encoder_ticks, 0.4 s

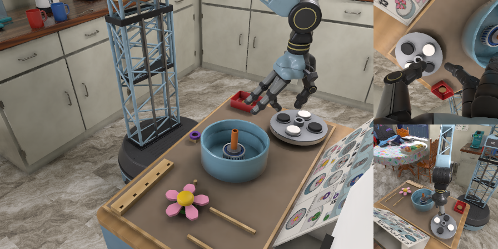R joints 41 81 52 80 109 -55 -25, 812 -147 146, 0 0 -100, -58 -81 0, 42, tips 0 -34 176, 30 123 158, 0 32 179, -30 122 159. Torso joints 783. Camera 1179 -950 666, -59 57 -58, 71 70 -4
2515,2968,2636,2956,3287,1422,1767,42,0,-34,176,30,123,158,0,32,179,-30,122,159,783

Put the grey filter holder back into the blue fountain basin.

2469,2988,2631,2936,3279,1429,1800,43,0,-33,176,30,124,157,0,31,179,-30,126,155,783
